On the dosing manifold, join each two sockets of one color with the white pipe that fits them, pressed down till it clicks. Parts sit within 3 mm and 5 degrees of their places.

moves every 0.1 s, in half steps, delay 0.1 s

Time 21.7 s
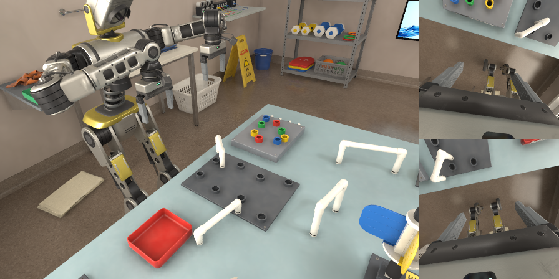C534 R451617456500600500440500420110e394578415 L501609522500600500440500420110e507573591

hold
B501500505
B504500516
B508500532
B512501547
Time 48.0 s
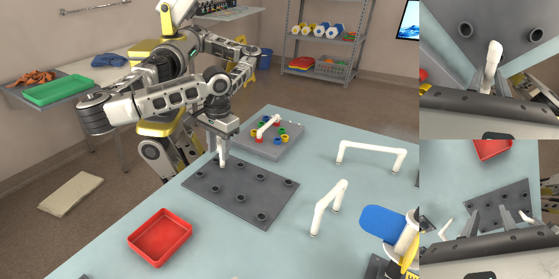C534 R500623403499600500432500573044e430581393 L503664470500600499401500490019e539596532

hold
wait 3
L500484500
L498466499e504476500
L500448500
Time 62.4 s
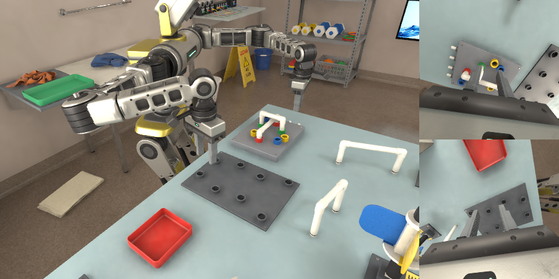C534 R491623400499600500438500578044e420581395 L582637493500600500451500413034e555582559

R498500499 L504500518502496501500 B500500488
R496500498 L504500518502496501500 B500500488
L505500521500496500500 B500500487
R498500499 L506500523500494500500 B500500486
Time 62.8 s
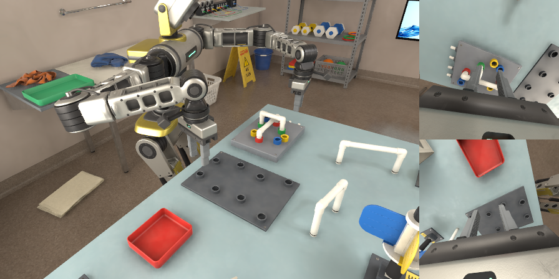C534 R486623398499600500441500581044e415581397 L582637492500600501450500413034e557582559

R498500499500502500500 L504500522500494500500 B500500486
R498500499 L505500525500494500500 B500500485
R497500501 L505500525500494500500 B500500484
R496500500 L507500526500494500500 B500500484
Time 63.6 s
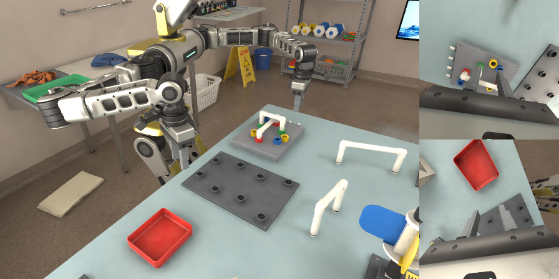C534 R472623396499600500450500586044e402581402 L582637491500600500449500414034e562582560

R498500499500502500500 L506500531500494500500 B500500481
L507500533500492500500 B500500481
R497500501 L507500533500492500500 B500500480
L507500533500492500500 B500500480
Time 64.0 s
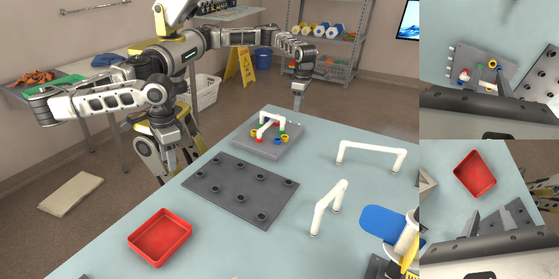C534 R464623395499600500456500590044e394581406 L582637490500600500449500414034e565582560

R498500499 L506500535502492501500 B500500479
R498500499 L508500536502492501500 B500500479
L508500536500492500500 B500500479
R497500501 L509500539500492500500 B500500478
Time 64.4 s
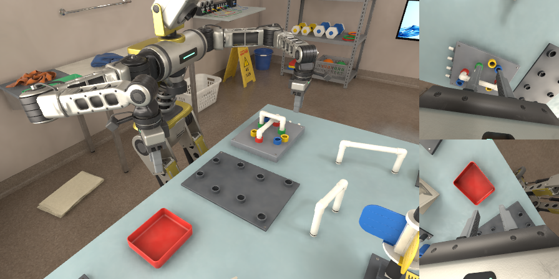C534 R456623394499600500462500592044e387581410 L582637490500600501449500414034e568582560

L509500539500492500500 B500500477
L509500539500492500500 B500500477
L509500539500492500500e498494538 B500500478
Re499508497 L508500540500490500500 B500500477
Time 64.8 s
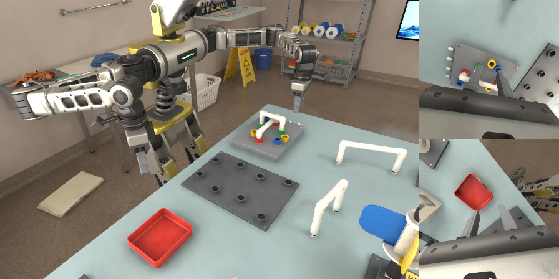C534 R447623395499600500468500595044e379580415 L582637490500600500448500414034e570582561

R497500501500502500500 L510500541500490500500 B500500477
L510500541502492501500 B500500476
L510500541500492500500 B500500476
R498500499 L508502540500490500500 B500500476
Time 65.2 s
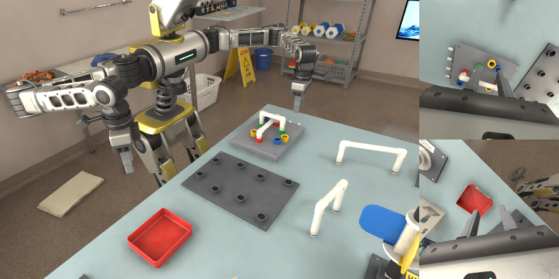C534 R437623396500600500476500597044e371582421 L582637489500600500448500415034e573582561

L509500543500490500500 B500500476
L509500543500490500500 B500500475
L509500543500490500500 B500500475
L510500541502490501500e496494541 B500500476
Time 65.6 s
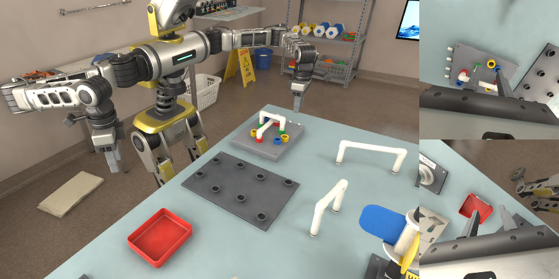C534 R427623397500600500484500599044e364582428 L581637489500600500448500414034e575583561

L511500544502490501500e495494540 B500500476
L511500544500490500500e493498544 B500500475
R499500502 L509500543500492500500e491502543 B500500475
L509500543500492500500e490500540 B500500475
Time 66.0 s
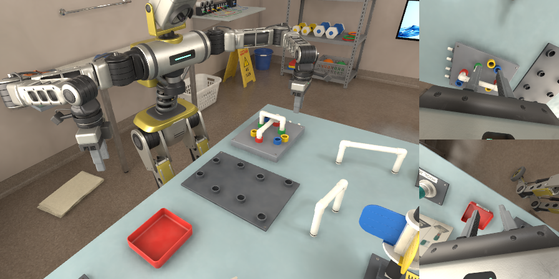C534 R418623400499600500491500600044e357581435 L581637489500600500448500415034e577582561

L511500544500490500500 B500500475
R500500500 L511500544500490500500 B500500475
L511500544502490501500 B500500475
L511500544502490501500 B500500475
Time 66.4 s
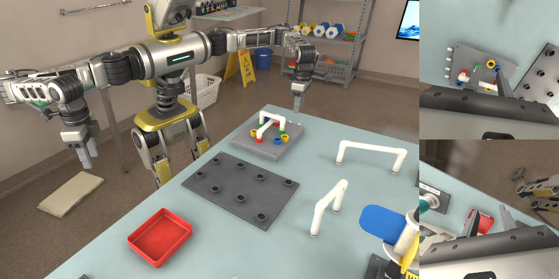C534 R408623403500600500499500600044e350581443 L581637489500600501448500415034e578582561

L511500544500490500500 B500500476
L508500545500490500500 B500500476
L511500544500490500500 B500500476
L510500541500490500500 B500500475
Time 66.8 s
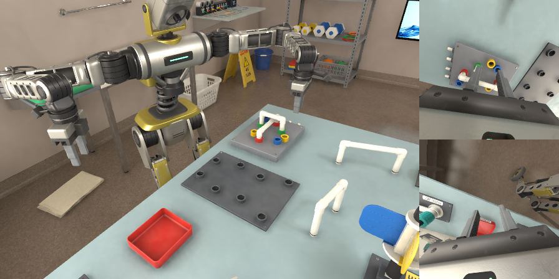C534 R400623407500600500507500600044e345581451 L581637489500600500448500415034e579582561

L509500543500490500500 B500500476
L509500543500490500500 B500500476
R501500498 L511500544500490500500 B500500477
L510500541502490501500 B500500477
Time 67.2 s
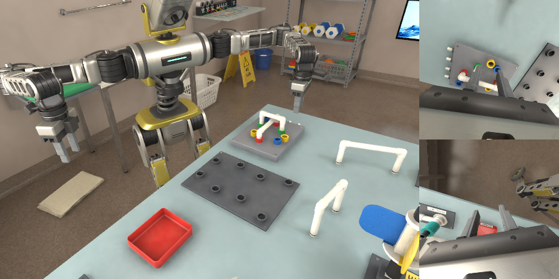C534 R391623411500600500514500599044e340581459 L581637489500600500448500414034e579582561

L510500541502492501500 B500500477
L510500541500492500500 B500500477
R502500501 L510500541500490500500 B500500477
L508500540500490500500 B500500478
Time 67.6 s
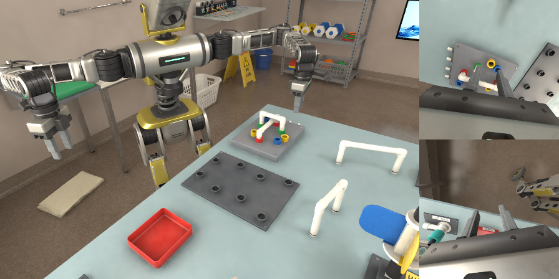C534 R384623415500600500521500598044e336581468 L581637489500600500448500414034e578582561

R503500499 L508500540500492500500 B500500478
R501500498 L511500540500492500500 B500500479
R501500498 L509500539500492500500e486504535 B500500479
R501500498500498500500 L507500538500492500500e484506535 B500500480
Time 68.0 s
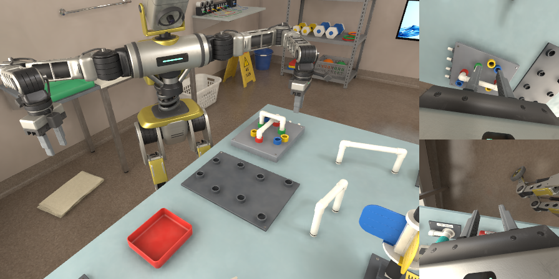C534 R377623420499600500528500596044e333582475 L581637489500600500448500415034e577582561

L508500536500492500500e484504535 B500500480
L510500537500492500500e483502532 B500500480
R503500499 L508500536500492500500e483500532 B500500481
L508500536502492501500e482500529 B500500482
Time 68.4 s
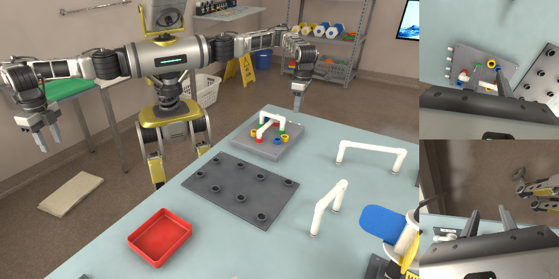C534 R372623425500600500533500594044e330582482 L581637490500600500448500415034e575583561

R503500499 L509500534502492501500e482500529 B500500482
R501500498 L507500533500492500500e481502528 B500500482
R501500498 L506500531500492500500e480504530 B500500483
L506500531501492498500 B500500484
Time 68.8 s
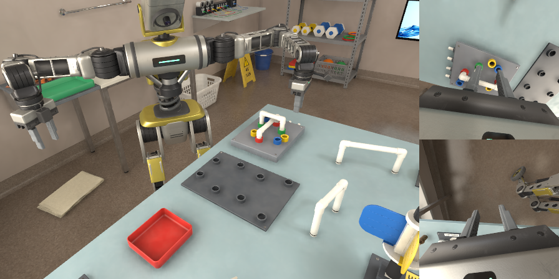C534 R367623429500600500538500593044e328582488 L581637490499600500449500414034e574583561

R503500499 L506500531501494498500 B500500484
R503500499500498500500 L506500531500494500500 B500500484
R501500498 L506500528500494500500 B500500485
R501500498 L507500526500494500500 B500500486
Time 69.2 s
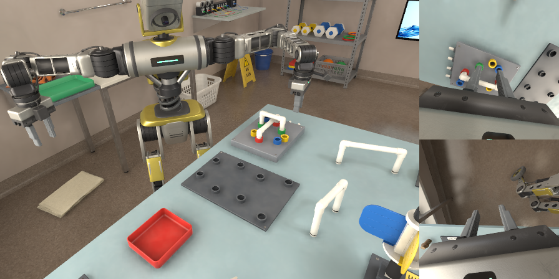C534 R363623433500600500541500591044e327582493 L582637490500600500449500414034e572583562

R502500496 L507500526500494500500 B500500487
L507500526500494500500 B500500487
R501500498 L506500523500494500500 B500500488
R503500499 L504500522500494500500 B500500489
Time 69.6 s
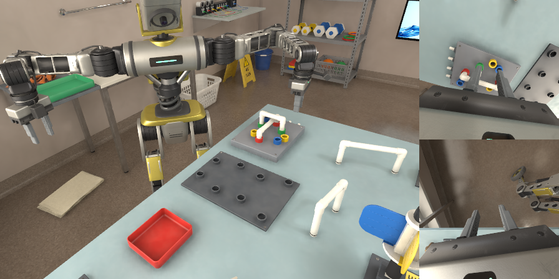C534 R360623436500600500545500589044e326582498 L582637491500600500449500414034e570583562

R504500497500498500500 L504500522 B500500489
L505500521500496500500e486506513 B500500490
R501500498 L504500518500496500500e489508512 B500500491
L504502518500496500500 B500500491
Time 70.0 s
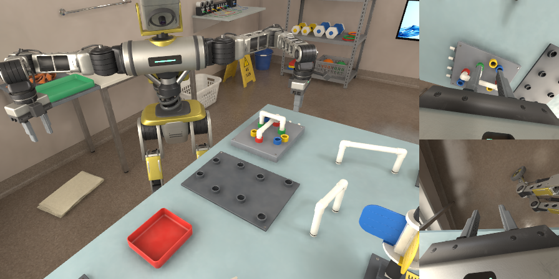C534 R358623439500600500547500588044e325581502 L582637491500600500449500414034e568584562

R501500498 L504500518500496500500 B500500492
R502500496 L503500515500496500500 B500500493
L503500515502496501500 B500500494
R504500497 L502500513 B500500494
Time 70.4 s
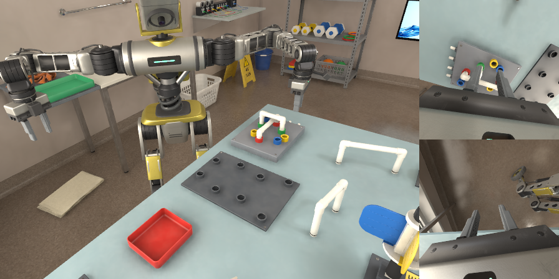C534 R356623440500600500549500587044e325582504 L582637492500600501450501413034e567584562

R504500497500498500500 L503500511500498500500 B500500495
L502500510 B500500496
R501500498 L502500510500498500500 B500500496
L501500507
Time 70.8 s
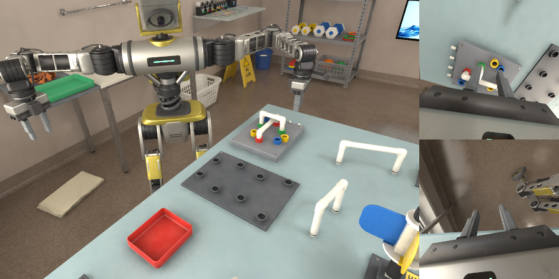C534 R355623441500600500550500587044e325582505 L582637493500600501450501413034e566583562

R502500496 L502500505500498500500 B500500498
L502500505
R501500498500498500500 L503500504500498500500
R501500498 L501500503
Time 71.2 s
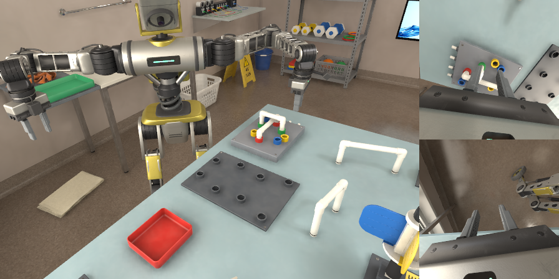C534 R355623441500600500549500587044e325582505 L582637493500600501451500413034e565583563

R504500497 L501500503
hold
R500500500
hold
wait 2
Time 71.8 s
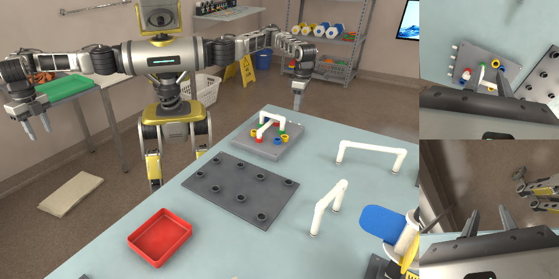C534 R356623441500600500549500587044e325582505 L582637494500600501451500413034e565583563

L511502492
L524502481499498497500
L536504471
L545506463497496496505
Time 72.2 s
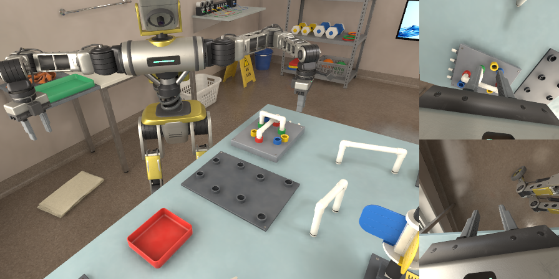C534 R356623441500600500549500587044e325582505 L587637490501600500452501412034e568583559

L554508458498496495500
L562506456498496495504
L564506452497496494500e532504452
L563508450497496494504e529506450
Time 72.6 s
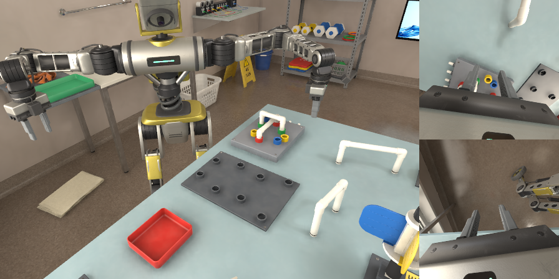C534 R356623441500600500549500587044e325582505 L600639480504600499455501411043e575583549

L561508449497496494500e528502447
L561506449497496494504e526498446
L560506450497496494500e521500443
L559508452497496494504
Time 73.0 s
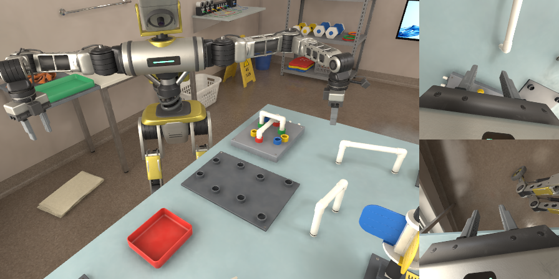C534 R356623441500600500549500587044e325582504 L614640469508600497458501409051e581583537

L561506453497496494500
L561506453497496494500
L561508453497496494500
L559512452498494495500
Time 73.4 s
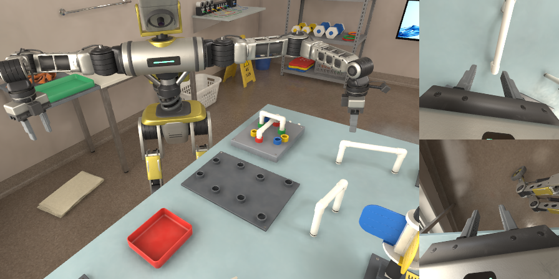C534 R356623441500600500549500587044e325582504 L627642458512599495461500408055e584583523

L553518456498496495500
L544522464498498495500
L534522475498498495500
L522518484497498496500
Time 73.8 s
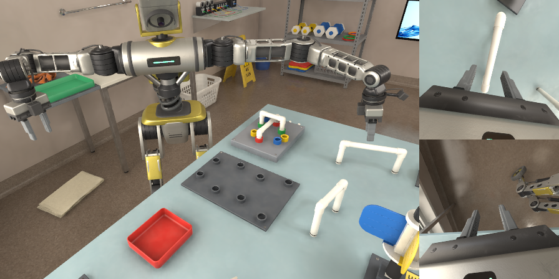C534 R356623441500600500549500587044e325582504 L637647450516599495463501407055e584584510

L511510492
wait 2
L500500500
hold
L503506499
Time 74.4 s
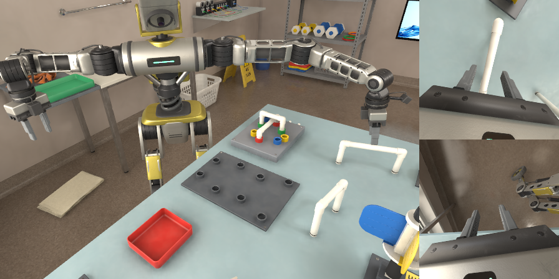C534 R356623441500600500549500587044e325582504 L639648449516598494464500407055e584585508

L503512499
L504518497
L504522497500500500490
L505526498
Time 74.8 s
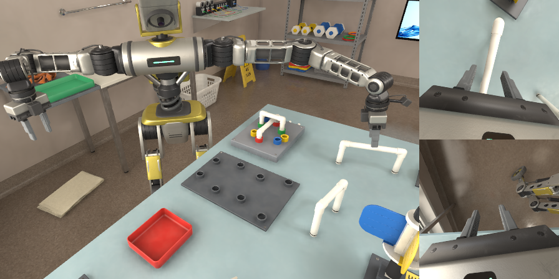C534 R356623441500600500549500587044e325582504 L639652449516598494464500407055e584585506

L504528500500500500483
L503528499e499498488
L504524497500500500479
L504518497
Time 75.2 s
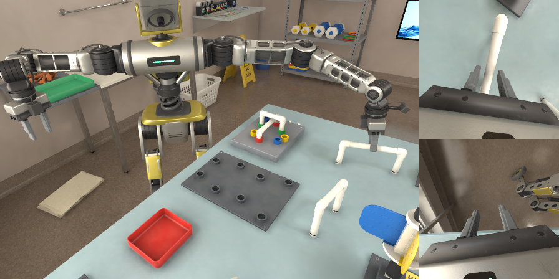C534 R356623441500600500549500587044e325581505 L640657448516598494464500407034e584586503

L503516499
hold
hold
hold
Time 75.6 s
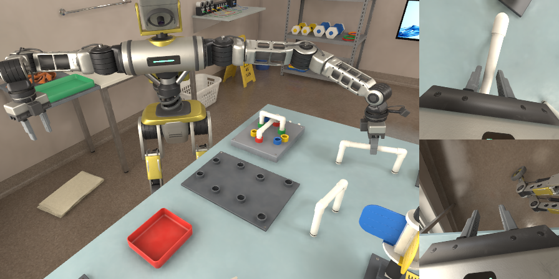C534 R356623441500600500549500587044e325581505 L641660448516598494464500407034e584586502

L501498503500498500492
L501498503500500500466
L500498500
hold
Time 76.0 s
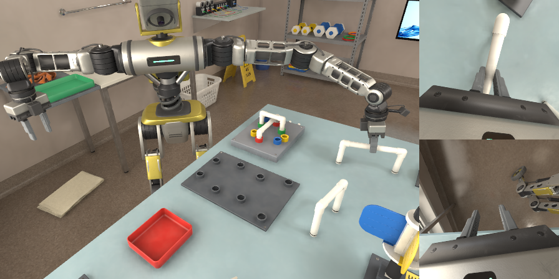C534 R356623441500600500549500587044e325581505 L641659449516598494464500407019e584586502

hold
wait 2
L499488502
L496474503
L495462504
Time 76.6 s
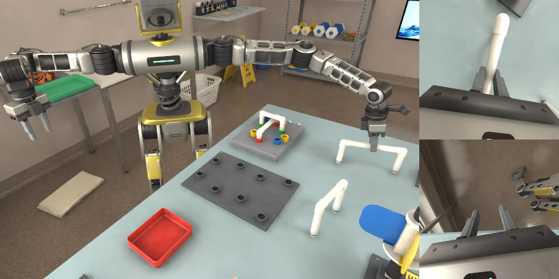C534 R356623441500600500549500587044e325581505 L641657449516598494464500407019e584586504

L490454506
L478448511500512500500
L467450519500524500500
L456460529500530500500
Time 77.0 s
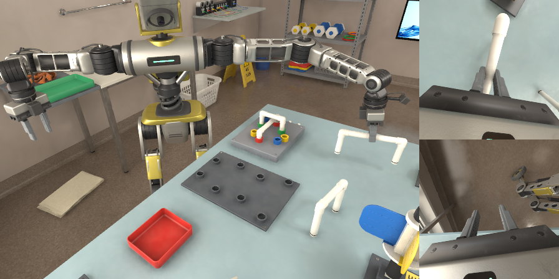C534 R356623441500600500549500587044e325581505 L636646451516598492455500411019e585583513

L447472531500532500500
L443478531500532500500
L442482533499532502500e488504566
L441482534499532502500e487506563
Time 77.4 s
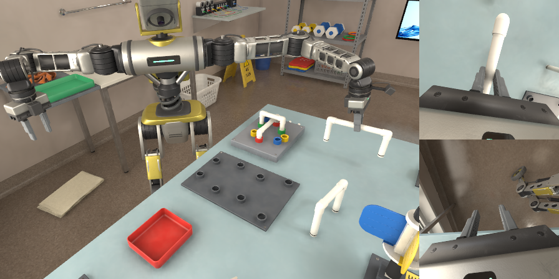C534 R356623441500600500549500587044e325582505 L624640459514598488435500424019e583583529

L442480537501532503500e484504560
L442478537502532501500e481502553
L443480535500532500500e479504552
L443480535499532502500e479506548
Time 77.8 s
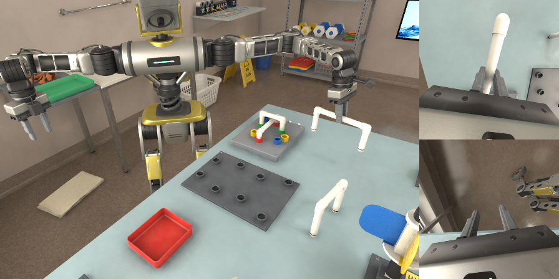C534 R356623441500600500549500587044e325582504 L611636467511598485418501442019e578584542

L444480538501532503500
L444478538502532501500
L443478535502532501500
L444480534499532502500
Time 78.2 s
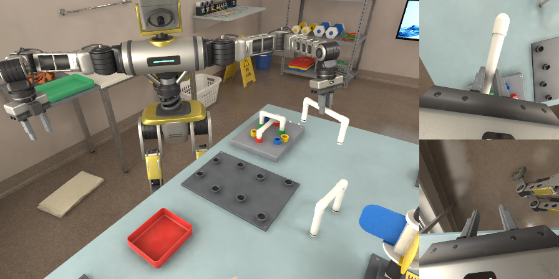C534 R356623441500600500549500587044e325581505 L598631475507598483407501464019e573584552

L444480534499532502500
L449482532500528500500
L456484529502524501500e478510529
L466488521501520503500
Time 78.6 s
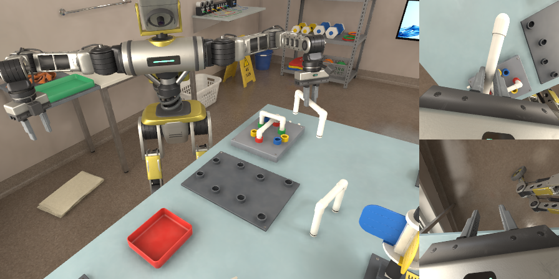C534 R356623441500600500549500587044e325581505 L587627482503598482401500485019e567586560

L476492515500514500500
L487496507500506500500
hold
L500500500
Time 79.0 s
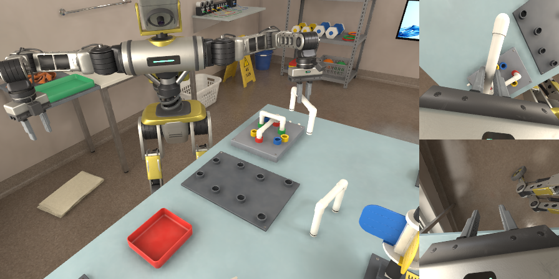C534 R356623441500600500549500587044e325581505 L584626484502598482400500492019e565586562

hold
hold
L501500498
R501500498 L499500497500502500500 B500500502
R502500496 B500500503
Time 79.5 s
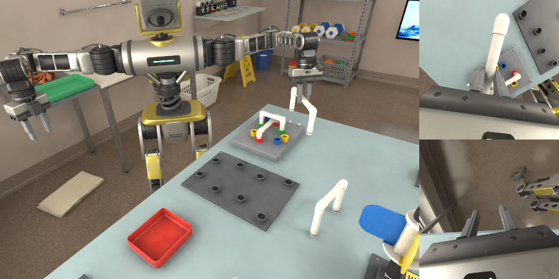C534 R356623441500600500549500587044e325581504 L584626484501598482400500492019e566586562

R504500497500498500500 L499500497 B500500504
R504500497 L498500495 B500500505
R502500496 L497500492 B500500507
R503500495 L498498490500502500500 B500500508
